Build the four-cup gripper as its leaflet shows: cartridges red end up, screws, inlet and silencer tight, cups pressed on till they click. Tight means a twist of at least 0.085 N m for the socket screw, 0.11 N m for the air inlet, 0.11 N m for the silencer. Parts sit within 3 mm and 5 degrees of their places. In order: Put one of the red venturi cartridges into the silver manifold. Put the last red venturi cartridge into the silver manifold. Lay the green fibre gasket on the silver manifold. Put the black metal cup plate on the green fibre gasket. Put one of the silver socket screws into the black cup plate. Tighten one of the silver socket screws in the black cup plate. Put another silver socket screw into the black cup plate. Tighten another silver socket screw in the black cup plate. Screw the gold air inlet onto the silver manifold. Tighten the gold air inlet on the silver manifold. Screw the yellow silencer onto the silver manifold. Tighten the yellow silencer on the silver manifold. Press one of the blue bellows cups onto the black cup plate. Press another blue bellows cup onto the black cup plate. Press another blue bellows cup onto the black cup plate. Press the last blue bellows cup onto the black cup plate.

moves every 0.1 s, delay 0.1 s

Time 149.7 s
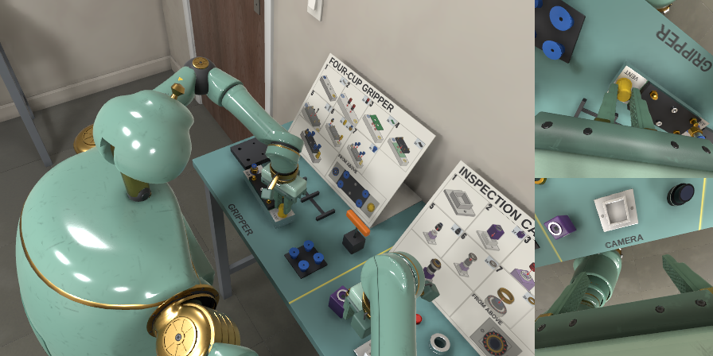C547 R547710343500600500550500413110e530666273 L510745448500600500443500582020e459671495

L499499500501561500500
L499499500501561500500
L500499500501561500500
L500499500501561500500
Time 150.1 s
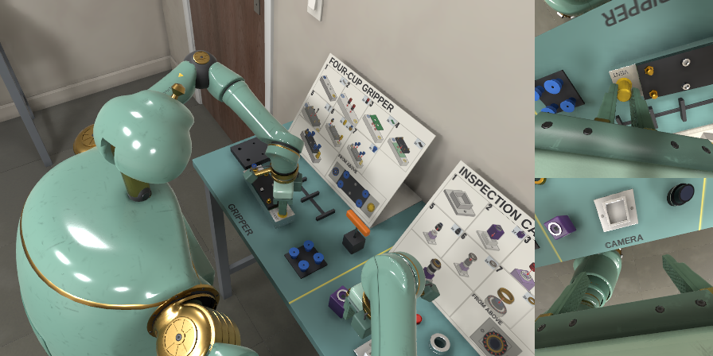C547 R547710343500600500550500413110e530666273 L510745448500600500527500596020e460667494

L500499500501561499500
L500499500501561499500
L499499500501562500500
L500499500501561500500
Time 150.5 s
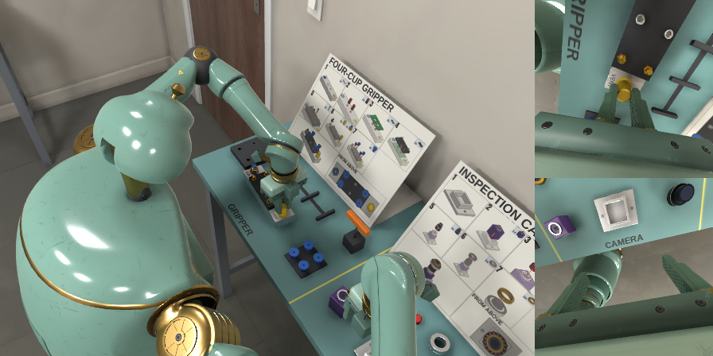C547 R547710343500600500550500413110e530666273 L510745448500600500592500540020e461663493

L500499500501561500500
L500499500501561500500
L500499500500562500500
L500499500500561500500
